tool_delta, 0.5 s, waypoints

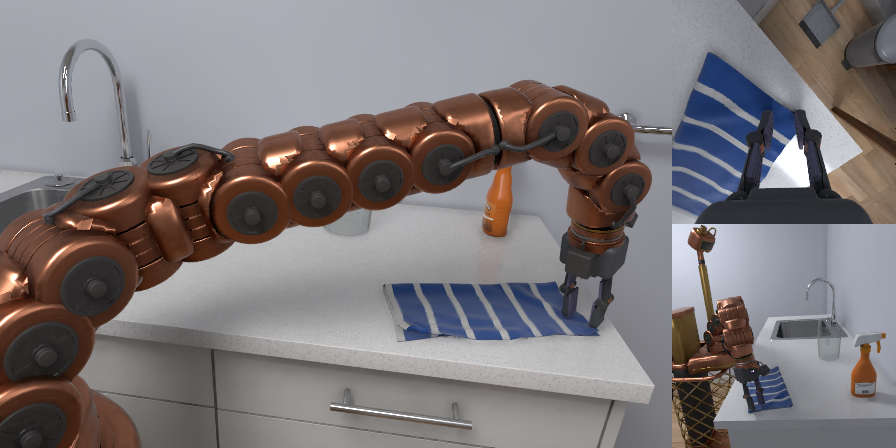R 386 376 633, 17 97 15, 66 0 -75, 28. Camera 1313, 2 37 93, 100 -4 0

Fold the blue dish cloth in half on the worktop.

R497505509
